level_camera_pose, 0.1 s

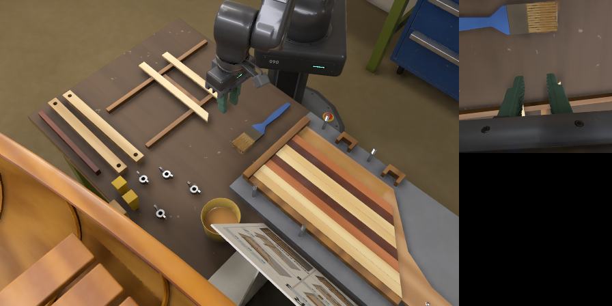R 11 775 616, -5 100 -6, -69 -8 -72, 28. Base. Camera 846, 2 85 53, 100 -2 0
R503694404495600494431492428028 B500500500

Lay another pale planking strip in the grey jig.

R491694411497600497431496428028
